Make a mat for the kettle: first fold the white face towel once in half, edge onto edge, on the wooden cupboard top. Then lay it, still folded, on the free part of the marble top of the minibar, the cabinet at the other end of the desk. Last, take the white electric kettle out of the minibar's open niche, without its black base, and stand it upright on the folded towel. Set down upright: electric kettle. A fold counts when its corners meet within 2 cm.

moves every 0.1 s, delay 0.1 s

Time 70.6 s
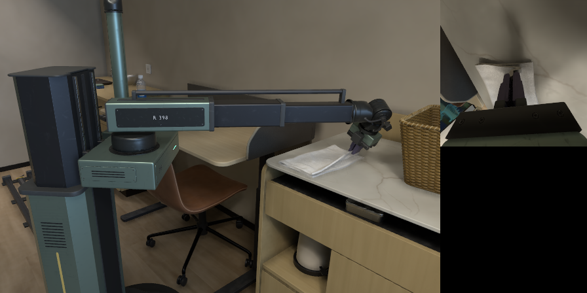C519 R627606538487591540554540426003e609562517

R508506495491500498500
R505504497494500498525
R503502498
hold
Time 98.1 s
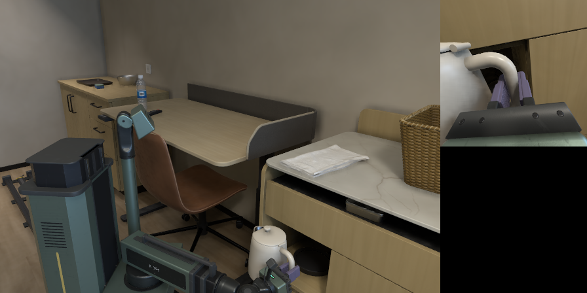C519 R563682473584482552553499415018e501691461

R500474500e500479501
R500475500e500479501
R500474500e500479501
R500474500e500479501
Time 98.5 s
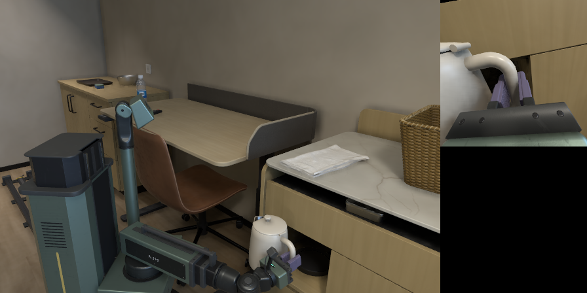C519 R563670473583481552553499415018e502678461

R500475500e500479501
R500475500e500479501
R500475500e500479501
R500474500e500479501
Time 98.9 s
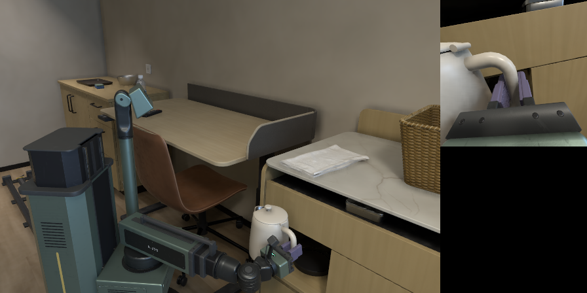C519 R563661473583481552553499415018e502671461

R500474500e500479501
R500475500e500479501
R500475500e500479501
R500474500e500479501
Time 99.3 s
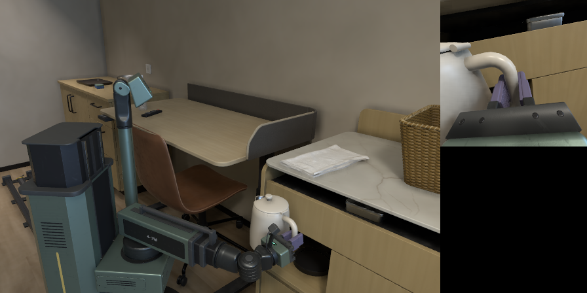C519 R564651473583481552553499415018e502661461

R500474500e500479501
R500474500e500479501
R500474500e500479501
R500476500e500479501
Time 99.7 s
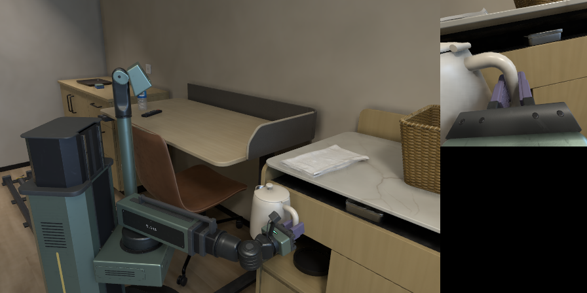C519 R564641473583480552553499415018e502651461

R500476500e500479501
R500474500e500479501
R500474500e500479501
R500475500e500479501
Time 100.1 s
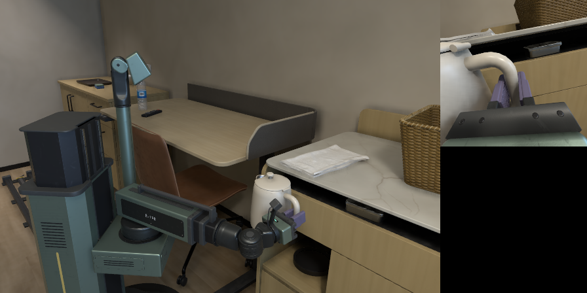C519 R564631473583481552553499415018e502641461

R500475500e500479501
R500474500e500479501
R500474500e500479501
R500475500e500479501
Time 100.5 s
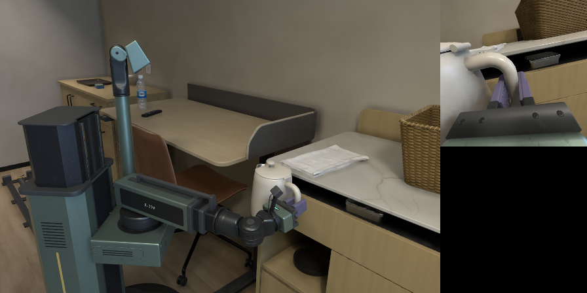C519 R564621473583481552553499415018e502631461

R500475500e500479501
R500475500e500479501
R500475500e500479501
R500476500e500479501
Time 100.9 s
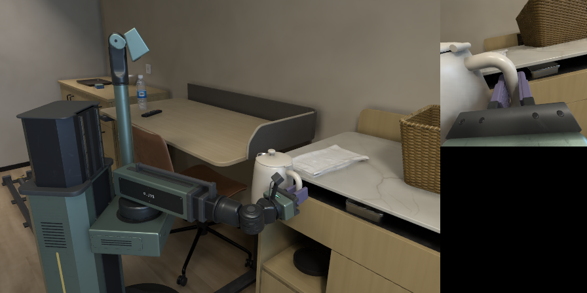C519 R564611473583481552553499415018e502621461

R500477500e499479501
R500480500e499479501
R500484500e499482501
R500488500e499488501
